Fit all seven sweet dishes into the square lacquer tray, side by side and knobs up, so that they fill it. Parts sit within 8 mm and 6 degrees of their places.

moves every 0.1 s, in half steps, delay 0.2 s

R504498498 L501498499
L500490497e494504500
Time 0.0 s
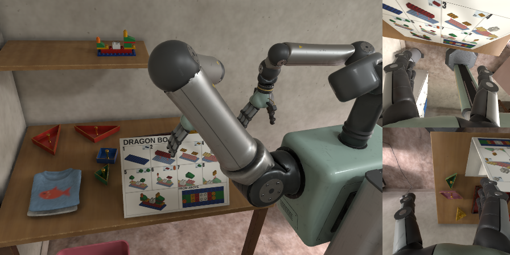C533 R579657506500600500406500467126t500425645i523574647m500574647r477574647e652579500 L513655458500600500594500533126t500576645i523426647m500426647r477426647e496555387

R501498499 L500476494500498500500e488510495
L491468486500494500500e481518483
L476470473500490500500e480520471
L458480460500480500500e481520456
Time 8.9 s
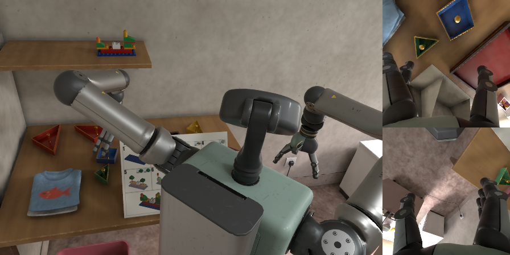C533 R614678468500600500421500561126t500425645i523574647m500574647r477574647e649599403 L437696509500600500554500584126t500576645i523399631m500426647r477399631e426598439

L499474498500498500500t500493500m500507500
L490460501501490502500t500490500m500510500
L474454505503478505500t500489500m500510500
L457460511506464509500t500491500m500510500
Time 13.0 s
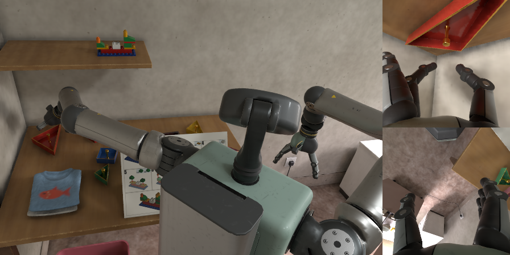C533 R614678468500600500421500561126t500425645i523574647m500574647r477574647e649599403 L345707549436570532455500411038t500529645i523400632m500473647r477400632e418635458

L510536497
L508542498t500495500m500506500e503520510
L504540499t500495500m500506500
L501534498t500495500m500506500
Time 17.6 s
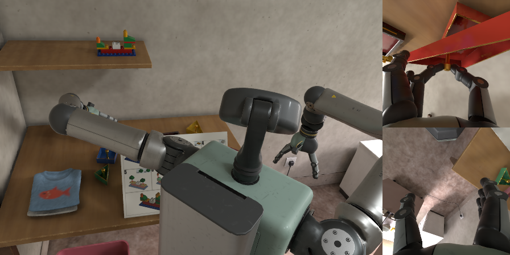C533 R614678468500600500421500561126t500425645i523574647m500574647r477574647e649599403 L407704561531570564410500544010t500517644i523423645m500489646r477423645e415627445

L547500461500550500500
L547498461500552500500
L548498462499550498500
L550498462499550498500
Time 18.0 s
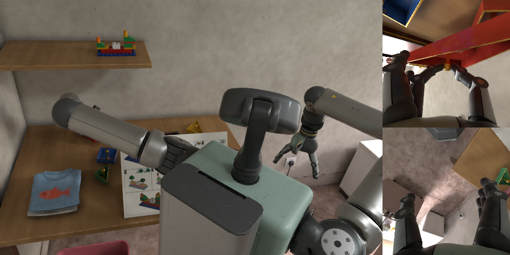C533 R614678468500600500421500561126t500425645i523574647m500574647r477574647e649599403 L418704552553570548433500574010t500517644i523423645m500489646r477423645e417624448

L552496463500550500500
L555496465500550500500
L556496469500550500500
L559496472500552500500
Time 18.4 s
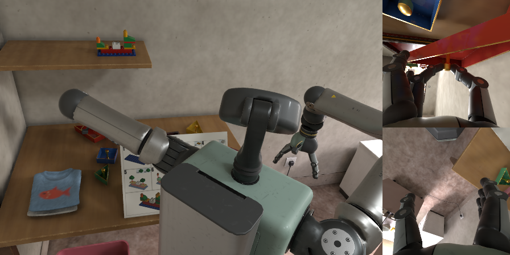C533 R614678468500600500421500561126t500425645i523574647m500574647r477574647e649599403 L430704544567570525465500594010t500517644i523423645m500489646r477423645e420620455

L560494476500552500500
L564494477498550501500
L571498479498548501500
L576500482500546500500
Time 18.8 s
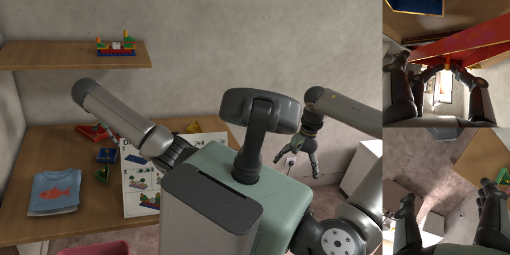C533 R614678468500600500421500561126t500425645i523574647m500574647r477574647e649599403 L443704538571570498503501600010t500517644i523423645m500489646r477423645e427615466

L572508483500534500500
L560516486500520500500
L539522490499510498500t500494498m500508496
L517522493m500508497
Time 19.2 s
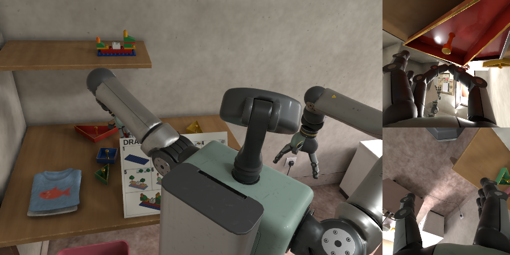C533 R614678468500600500421500561126t500425645i523574647m500574647r477574647e649599403 L458705535567570477531502595000t500512643i523423645m500498643r477423645e436611476

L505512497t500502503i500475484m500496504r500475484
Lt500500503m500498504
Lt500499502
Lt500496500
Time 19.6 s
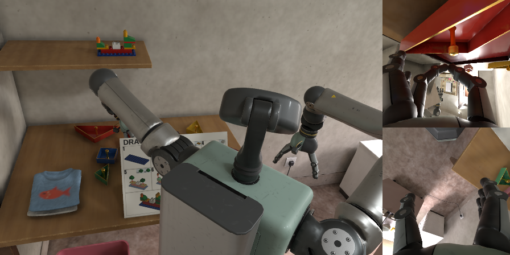C533 R614678468500600500421500561126t500425645i523574647m500574647r477574647e649599403 L462709534567570474534502594000t500513644i523410639m500496645r477410639e437612479

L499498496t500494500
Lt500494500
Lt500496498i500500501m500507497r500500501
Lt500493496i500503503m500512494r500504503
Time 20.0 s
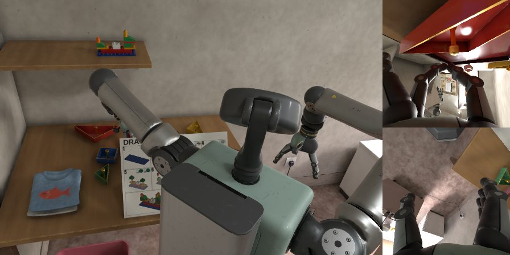C533 R614678468500600500421500561126t500425645i523574647m500574647r477574647e649599403 L462709534567570475534502594000t500510646i523398629m500495647r477398629e437612479

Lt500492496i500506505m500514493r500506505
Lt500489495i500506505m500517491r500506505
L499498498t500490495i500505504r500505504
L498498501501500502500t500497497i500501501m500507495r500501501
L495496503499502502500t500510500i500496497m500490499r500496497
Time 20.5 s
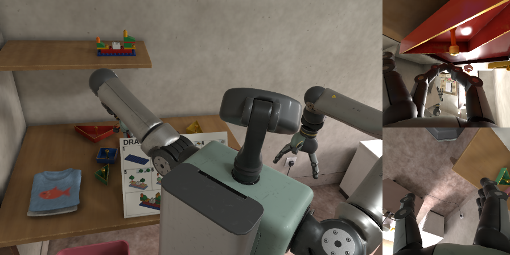C533 R614678468500600500421500561126t500425645i523574647m500574647r477574647e649599403 L462709534567570475534502594000t500508645i523403633m500496647r477403633e437612479

L487496507495502505500t500519500i500493494m500479500r500493494
L480498511491502506500t500519501m500478501r500494495
L477498514490504509500
L477498516490504509500i500497497
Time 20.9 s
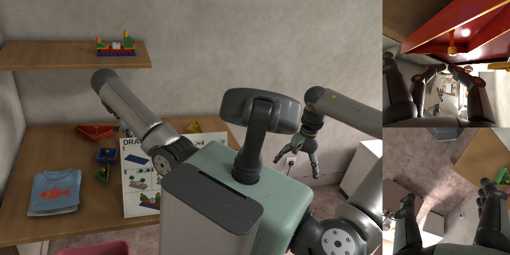C533 R614678467500600500421500561126t500425645i523574647m500574647r477574647e649599403 L460709535565571472535505594017t500519645i523399631m500484646r477400631e440613482

L483496513492504508500t500503500
L486498508495502505500
L492498502499502502500
hold
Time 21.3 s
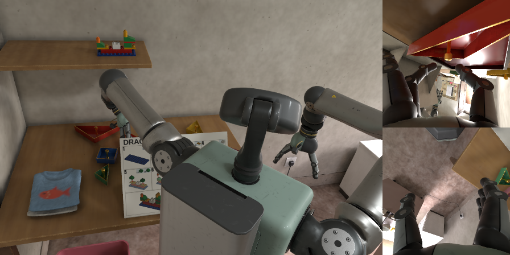C533 R614678468500600500421500561126t500425645i523574647m500574647r477574647e649599403 L455709539560572466537513592038t500528645i523400631m500473647r477397629e444615487

L501496498500500500500
hold
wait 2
L499502496t500496500i500497498m500503500
L499508496t500495500m500505500
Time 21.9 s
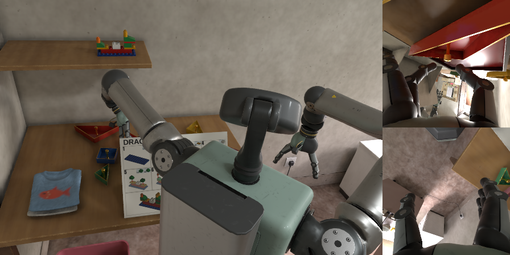C533 R614678468500600500421500561126t500425645i523574647m500574647r477574647e649599403 L454709539559573464537515592038t500529645i523400631m500473647r477397629e444616488

L499512496t500495500
L501512496t500495500m500505500
L501510496t500495500m500505500
L501510496t500495500m500505500
